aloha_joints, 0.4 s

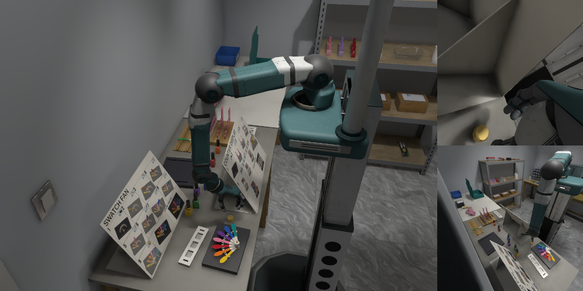R joints -21 88 90 39 168, 321 91 89, -6 12 -99, -86 -51 -1, 44, tips 15 18 124, 24 77 125, 7 77 125. Torso joints 993. Base. Camera 105 1110 1193, 20 -77 -60, -97 -23 -3
[-0.366, 1.533, 1.578, 0.679, 2.926, 0.46, 0.015, 0.018, 0.124, 0.024, 0.077, 0.125, 0.007, 0.077, 0.125, 0.993, 0.000, 0.000, 0.000]

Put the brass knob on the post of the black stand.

[-0.355, 1.549, 1.557, 0.679, 2.960, 0.48, 0.015, 0.017, 0.124, 0.024, 0.077, 0.125, 0.006, 0.077, 0.125, 0.993, 0.000, 0.000, 0.000]
